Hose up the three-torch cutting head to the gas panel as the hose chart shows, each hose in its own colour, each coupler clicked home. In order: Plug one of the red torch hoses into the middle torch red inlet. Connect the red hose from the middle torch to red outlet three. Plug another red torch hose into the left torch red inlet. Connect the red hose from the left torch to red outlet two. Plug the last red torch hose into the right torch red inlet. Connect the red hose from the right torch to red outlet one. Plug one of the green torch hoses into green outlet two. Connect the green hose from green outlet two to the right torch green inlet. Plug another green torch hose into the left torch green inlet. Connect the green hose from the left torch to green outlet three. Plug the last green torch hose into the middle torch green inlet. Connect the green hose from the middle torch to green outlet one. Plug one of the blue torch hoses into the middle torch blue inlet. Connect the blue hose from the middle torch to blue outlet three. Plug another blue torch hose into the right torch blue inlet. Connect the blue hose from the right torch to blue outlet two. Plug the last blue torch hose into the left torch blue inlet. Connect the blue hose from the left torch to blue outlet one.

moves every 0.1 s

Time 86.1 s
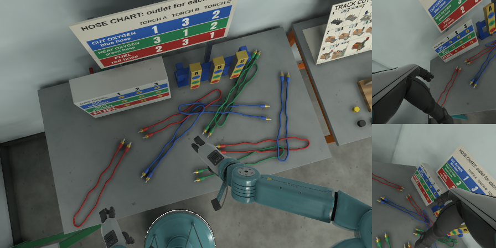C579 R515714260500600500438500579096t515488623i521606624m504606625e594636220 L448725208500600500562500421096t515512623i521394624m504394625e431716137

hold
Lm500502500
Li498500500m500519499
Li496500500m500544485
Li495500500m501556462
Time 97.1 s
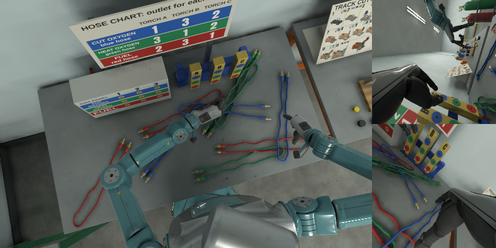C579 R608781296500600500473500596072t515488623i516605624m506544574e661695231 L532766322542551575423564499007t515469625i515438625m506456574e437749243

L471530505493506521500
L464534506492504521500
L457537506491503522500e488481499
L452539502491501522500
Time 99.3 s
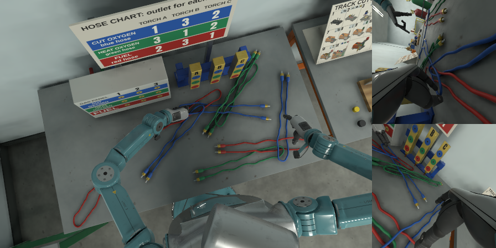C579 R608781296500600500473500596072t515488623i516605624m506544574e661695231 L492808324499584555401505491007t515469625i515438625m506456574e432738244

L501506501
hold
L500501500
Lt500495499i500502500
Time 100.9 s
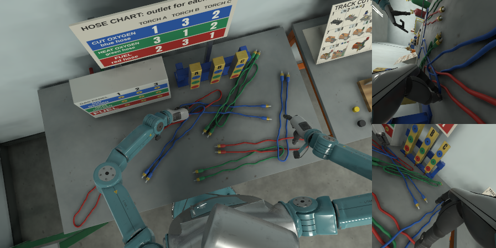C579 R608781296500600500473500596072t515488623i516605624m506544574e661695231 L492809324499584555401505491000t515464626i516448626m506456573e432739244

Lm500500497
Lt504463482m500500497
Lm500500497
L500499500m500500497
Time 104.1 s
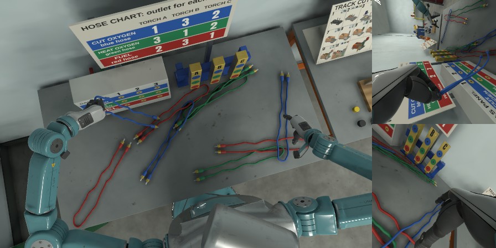C579 R608781296500600500473500596072t515488623i516605624m506544574e661695231 L425713305481571568404500473000t514462626i516448626m506455563e403702203

hold
hold
hold
hold
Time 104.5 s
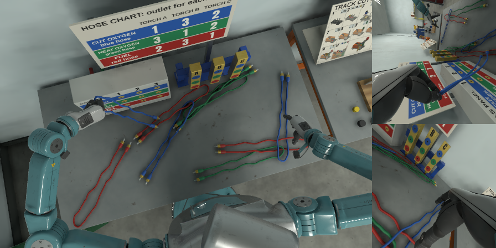C579 R608781296500600500473500596072t515488623i516605624m506544574e661695231 L425713305481571568404500473000t514462626i516448626m506455563e403702203

hold
hold
L494500499500499500500
L486501497500497500500
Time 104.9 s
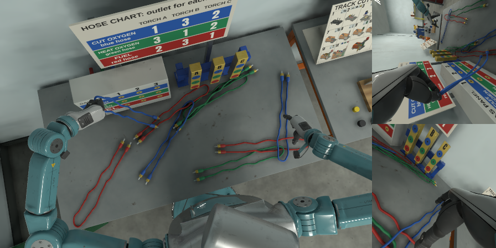C579 R608781296500600500473500596072t515488623i516605624m506544574e661695231 L425713305481571568404500473000t514462626i516448626m506455563e403702202

L475500495500495500500
L465500493501494500500
L456502491501493500500
L450504489500493500500e497503490
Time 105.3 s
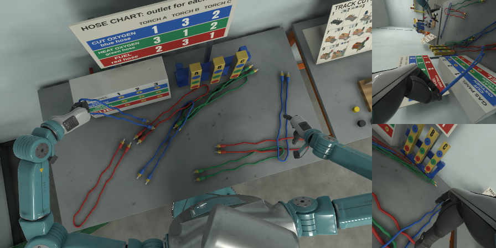C579 R608781296500600500473500596072t515488623i516605624m506544574e661695231 L410714302475570567406501465000t514462626i516448626m506455563e401704199

L449504489500493500500e498502492
L450503488500492500500e499500492
L450505488500492500500
L449506488500493500500
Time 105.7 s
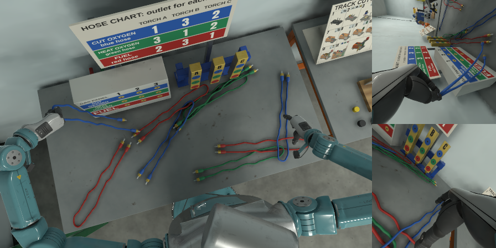C579 R608781296500600500473500596072t515488623i516605624m506544574e661695231 L388716297469571564411501455000t514462626i516448626m506455563e401704195

L448508488500493500500
L449508487500492500500
L452510485500492500500
L455514482500492500500
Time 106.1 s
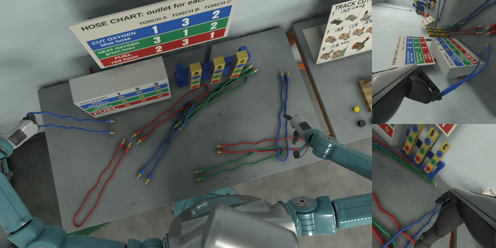C579 R608781296500600500473500596072t515488623i516605624m506544574e661695231 L367719291463571560416502446000t514462626i517448626m506455563e401706197

L459520479500493500500
L463526477500493500500
L471532474500492500500
L479536472500492500500
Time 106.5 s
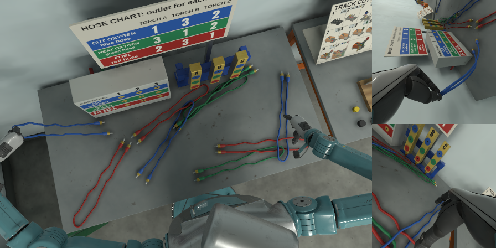C579 R608781296500600500473500596072t515488623i516605624m506544574e661695231 L351730282457571556422502438000t514462626i517448626m506455563e400710194

L489540468500492500500
L497542466500493500500
L502542465500493500500
L505541466501493500500
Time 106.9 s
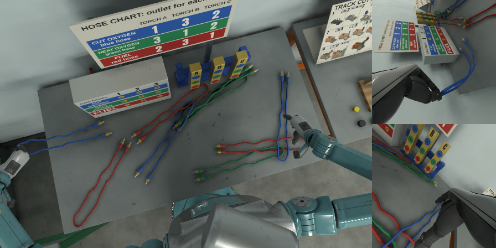C579 R608781296500600500473500596072t515488623i516605624m506544574e661695231 L348747267451571551429502429000t514462626i517448626m506455563e400717175

L507541467501493500500
L508541468500493499500
L510540468500493499500
L512540467500494499500
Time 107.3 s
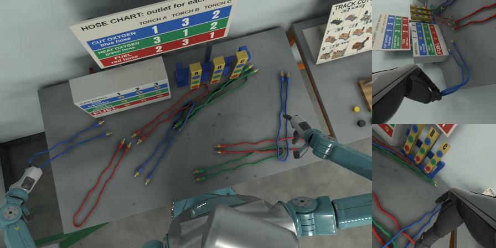C579 R608781296500600500473500596072t515488623i516605624m506544574e661695231 L351764254446571546437503422000t514462625i517448626m506455563e404720159

L514539466500494499500e513506468
L516538467500493500500e514508470
L517539468500493500500
L518540468500493500500
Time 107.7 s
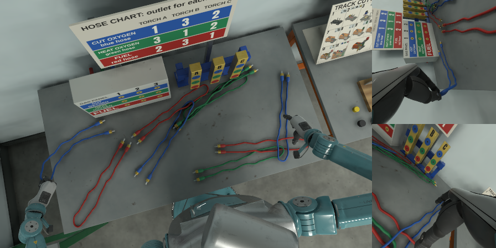C579 R608781296500600500473500596072t515488623i516605624m506544574e661695231 L357779241442570541445503417000t513462625i517448626m506455563e410722146

L517541468500493499500
L517541469500494499500
L518540469500494499500
L519538469500494500500
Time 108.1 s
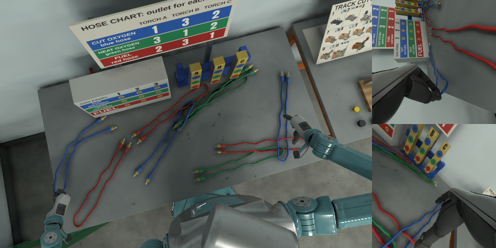C579 R608781296500600500473500596072t515488623i516605624m506544574e661695231 L365798226439571535454504411000t513461625i517449626m506455563e417729137

L517531474500495500500
L514524481
L509517488500499500500
L505511493
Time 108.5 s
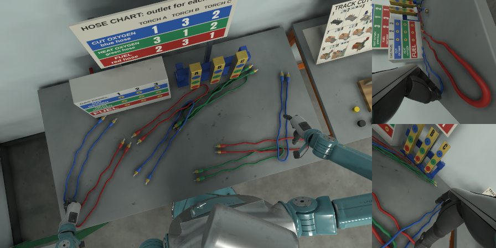C579 R608781296500600500473500596072t515488623i516605624m506544574e661695231 L371809217437570532459504409000t513461625i517449626m506455563e425737131

L502505496
Lt506468485i506528484
Lt510476489i504520487
L500500500t509479491i503516490
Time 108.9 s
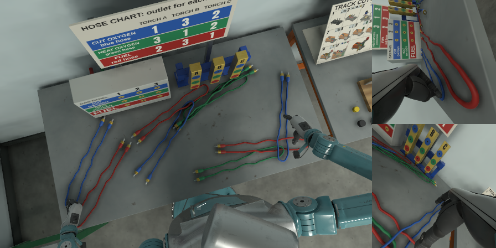C579 R608781296500600500473500596072t515488623i516605624m506544574e661695231 L371810216437570532459504409000t509447620i519463620m506454563e426738131

hold
Lt510478490
Lt510477489i504517488
Li504518488
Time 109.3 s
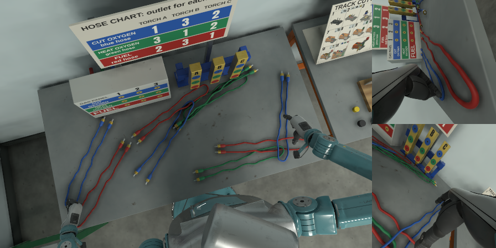C579 R608781296500600500473500596072t515488623i516605624m506544574e661695231 L371810216437571532459504409000t508448621i519462620m506454563e426738131

hold
Lt509487493i501507496m500502502
Lt507509503i497486505m500502504
Li498487505m500503506
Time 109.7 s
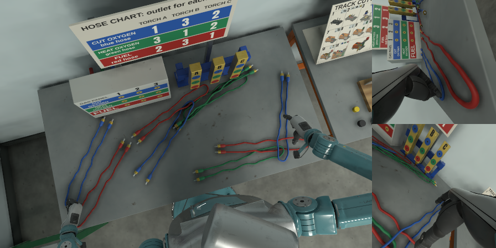C579 R608781296500600500473500596072t515488623i516605624m506544574e661695231 L371810216437571532459504409000t508448621i519462620m506454563e426738131

Ri500497501 Lt510479488i504518489m500501504
R499501503501499500500t500506501i500489501 L500496500i504518489m501500500
R498502509503496499500t500511501i500484501 L501490500m500500498
R495504520505492498500t500512501i500486500 L504480504t509484492i502510493m500500499
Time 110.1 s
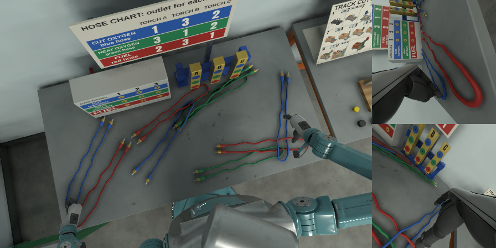C579 R607781298501600502471498596061t515493624i516595625m506544574e661696232 L372808216437571532459504409000t509446619i519464619m507455566e425736130

R491507532509487497500t500513500i500488500 L508468511500502499500t508497499i500498500m500501504
R485509542511484495500t500513500i500487500 L514459521499504499500t505514504i497482506
R479510550512482493500t500513500i500487500 L520455531499506499500t504521504i496475506m500501508
R475511552512482492500t500513500i500488500 L525457537499508499500t504522504i497477505
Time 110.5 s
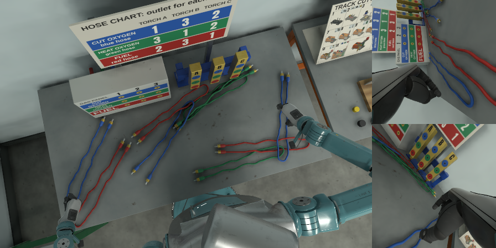C579 R601784315505598516450488586038t515509624i516579625m506544574e662713241 L377792224439572534454504411000t508450620i519459620m507456570e420719133

R473512551512482491500t500511500i500488500 L527461538498508499500i496477506
R471511550512482490500t500510500i500489500e476565529 L527463538498508499500t506512503m500500502
R467508550512481489500t500509500i500490500e469552533 L526465538499507499500t503505501
R463505550513480488500t500509500i499496500e463540536 L525464538499507499500t502502501
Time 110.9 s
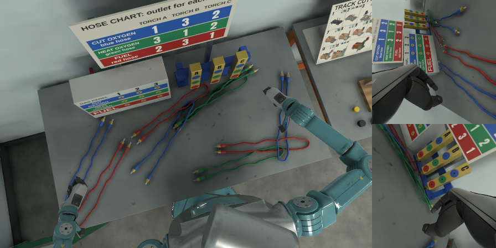C579 R592789334511594532431484570021t515520624i516567625m506544574e653740254 L387778238444573538446502416008t514469624i515437626m506456574e413698146

R459505550514480486500t500510500i500497500e459531537 L528464538499508499500
R460508545515480485500t500504499i500494499 L530463538499509500500
R467517534515481485500t499500500i500499500 L532463540499509500500
R477522521513483488500t500503500 L530465538499508499500
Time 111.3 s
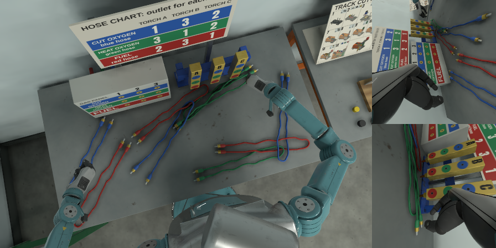C579 R574793356517581556409491541009t515528624i516560625m506544574e637751267 L401761256450575543436501423010t515471625i515437626m506456575e413681161

R487520508509488491500t501510498i501492498m500500499 L526470532499508499500
R495513500506493495500t500501500i500501500m500499500 L519476524499508499500
R498507498t500502500i500498500m500499500 L512484516
R500502499t499497501i499505501m500500501 L507491509500503500500
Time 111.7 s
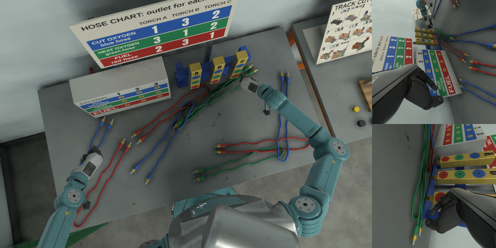C579 R571799358516574565405495529004t515532624i516559625m506543574e634753268 L410751267455577546429500430010t515471625i515437626m506456575e415673171

L503496504
hold
hold
hold
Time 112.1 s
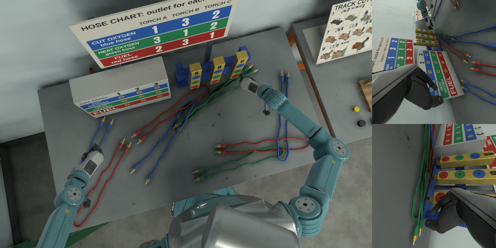C579 R571799358516574565405495530006t515531624i515562625m506544575e634753268 L411750268455577546428500431010t515471625i515437626m506456575e415673171

hold
hold
hold
R501503501
